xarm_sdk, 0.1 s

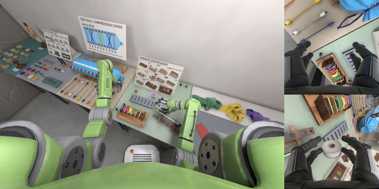R 437 -140 128, 30 66 -69, 58 44 68, 52, tips 18 -34 147, 18 34 147, -18 35 147, -18 -34 147. L 585 244 169, 7 6 -100, 60 -80 0, 110, tips 18 63 147, 18 -63 147, -18 -62 147, -18 63 147. Base. Head 0 57. Camera 103 0 821, 54 0 -84, 0 -100 0
right.set_servo_cartesian([437.2, -139.6, 128.1, 135.2, -14.8, 141.2])
right.set_gripper_position(349)
right.move_thumb(18.4, -33.7, 146.6)
right.move_index(18.4, 34.1, 147.0)
right.move_middle(-18.4, 34.6, 146.8)
right.move_ring(-18.4, -34.1, 146.5)
left.set_servo_cartesian([585.4, 243.9, 169.4, -179.9, -5.1, 37.1])
left.set_gripper_position(741)
left.move_thumb(18.3, 63.2, 146.9)
left.move_index(18.4, -62.7, 146.8)
left.move_middle(-18.4, -62.2, 146.9)
left.move_ring(-18.4, 63.0, 147.1)
base.move(0.0, 0.0, 0.0)
head.move(0.1, 57.2)

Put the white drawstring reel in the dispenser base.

right.set_servo_cartesian([433.7, -127.8, 129.2, 136.4, -9.7, 147.9])
right.set_gripper_position(351)
right.move_thumb(18.4, -33.8, 146.6)
right.move_index(18.4, 34.4, 147.0)
right.move_middle(-18.4, 29.5, 146.3)
right.move_ring(-18.4, -29.2, 145.7)
left.set_servo_cartesian([585.4, 243.8, 169.5, -179.9, -5.1, 37.1])
left.set_gripper_position(743)
left.move_index(18.4, -62.9, 146.7)
left.move_middle(-18.4, -61.7, 146.8)
left.move_ring(-18.4, 63.3, 147.0)
base.move(0.0, -0.1, 0.0)
head.move(-0.1, 57.2)
